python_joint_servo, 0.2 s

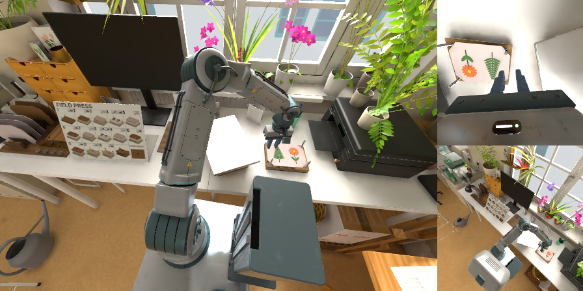R joints 89 49 -50 100 46 54 -83, -230 -443 141, 0 -1 -100, 97 25 0, 24. Torso joints 506. Base. Head -80 53. Camera -64 76 775, 10 -60 -80, -99 -17 0
arm.servo_j([1.557, 0.859, -0.864, 1.737, 0.803, 0.934, -1.443])
arm.gripper.move(0.024)
torso.move(0.506)
base.move(0.000, 0.000, 0.000)
head.move(-1.400, 0.919)

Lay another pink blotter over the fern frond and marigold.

arm.servo_j([1.398, 0.738, -0.891, 1.897, 0.747, 0.878, -1.536])
